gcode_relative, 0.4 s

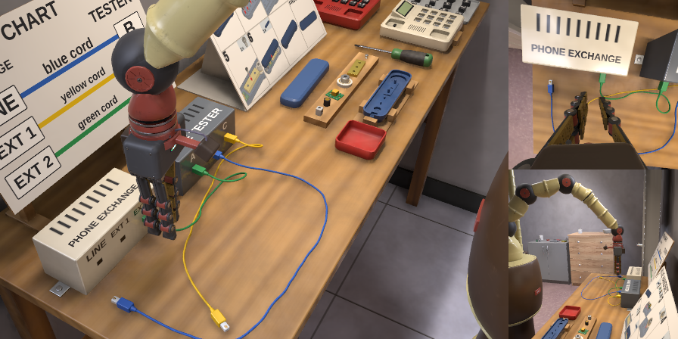R 643 283 85, 0 0 -100, 12 -99 0, 24. Camera 254 766 716, 33 -68 -66, -90 -45 1

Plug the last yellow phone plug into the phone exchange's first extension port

G91 G1 X-30.2 Y18.0 Z-1.0 A-0.1 B-0.1 C39.1 S24.1
